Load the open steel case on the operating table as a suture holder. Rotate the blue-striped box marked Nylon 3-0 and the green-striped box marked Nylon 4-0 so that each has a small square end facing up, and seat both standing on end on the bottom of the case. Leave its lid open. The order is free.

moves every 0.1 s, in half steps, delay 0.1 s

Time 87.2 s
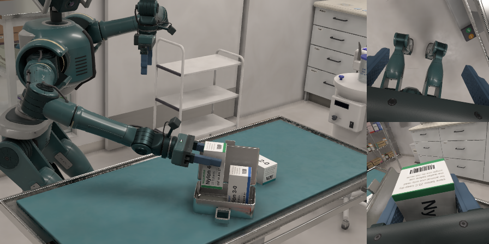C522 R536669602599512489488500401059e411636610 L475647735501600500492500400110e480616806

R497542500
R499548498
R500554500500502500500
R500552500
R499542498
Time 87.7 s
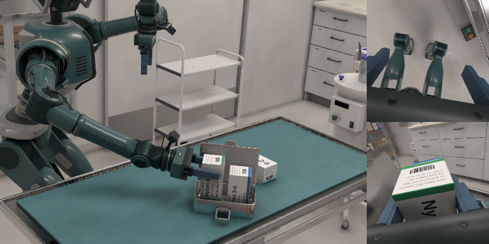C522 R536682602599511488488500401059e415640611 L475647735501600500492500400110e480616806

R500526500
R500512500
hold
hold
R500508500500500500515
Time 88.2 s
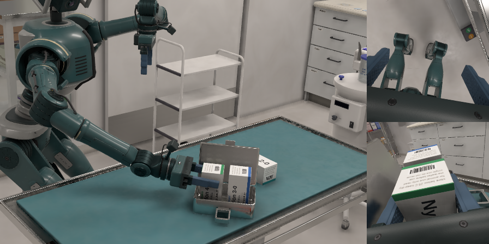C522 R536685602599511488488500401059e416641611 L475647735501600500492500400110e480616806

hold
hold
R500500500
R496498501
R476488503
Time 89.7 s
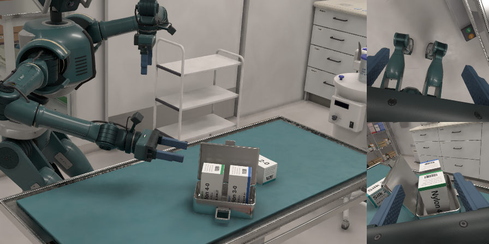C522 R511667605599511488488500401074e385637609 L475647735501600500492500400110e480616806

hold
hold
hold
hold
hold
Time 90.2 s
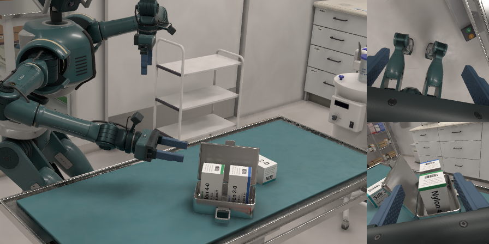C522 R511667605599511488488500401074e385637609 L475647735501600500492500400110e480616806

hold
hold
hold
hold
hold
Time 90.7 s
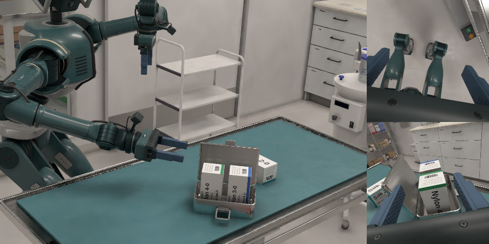C522 R511667605599511488488500401074e385637609 L475647735501600500492500400110e480616806

done
